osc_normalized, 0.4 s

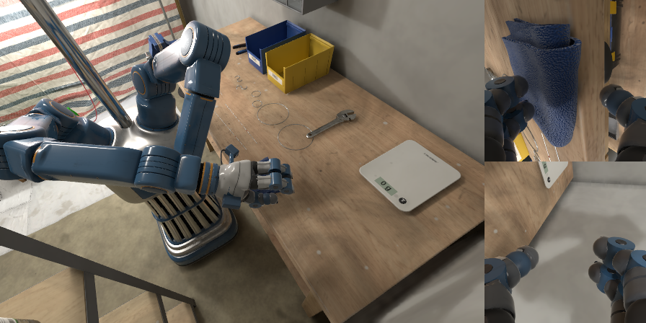R 630 281 240, 45 79 -41, 21 35 91, 50, tips 0 -37 116, 15 35 117, -15 36 117. L 449 281 15, 9 71 -69, -9 -69 -72, 65, tips 0 45 116, 15 -44 117, -15 -43 117. Camera 825 170 642, -58 18 -80, 47 87 -14

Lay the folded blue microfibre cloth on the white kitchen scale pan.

[0.000, 0.000, 0.000, 0.000, 0.000, 0.000, 0.12, 0.000, 0.000, 0.000, 0.000, 0.000, 0.000, 0.000, 0.000, 0.000, 0.001, 0.004, -0.031, 0.000, 0.000, 0.000, -0.14, 0.000, 0.000, 0.000, 0.000, 0.000, 0.000, 0.000, 0.000, 0.000]
